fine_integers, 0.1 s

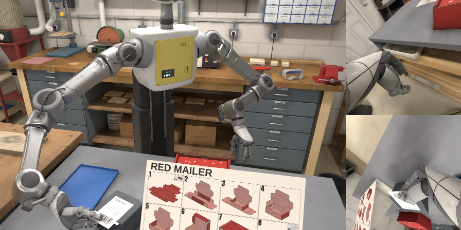R 585 -582 913, 61 80 0, 0 0 -100, 0, tips 17 43 134, 20 54 135, 7 47 77, -11 44 68. L 462 128 806, -9 -18 -98, -99 -8 10, 39, tips 14 -23 134, 24 -78 136, 6 -78 135, -11 -79 132. Base. Camera 1245 -740 1568, -76 49 -43, 54 84 -1
58514,-58226,91304,-15120,5074,-5110,0,1723,4263,13417,1993,5389,13536,670,4745,7691,-1084,4365,6837,46163,12776,80610,21758,-19932,851,3904,1400,-2270,13398,2439,-7795,13552,633,-7793,13503,-1146,-7921,13156,0,0,0

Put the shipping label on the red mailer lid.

58486,-58323,91525,-15321,4951,-5260,0,1923,6363,12617,2193,3289,12636,670,4746,7457,-1074,4359,6583,46173,12750,80605,21749,-19926,864,3902,1354,-2343,13361,2437,-7808,13555,636,-7800,13499,-1143,-7915,13159,-4,-7,-1
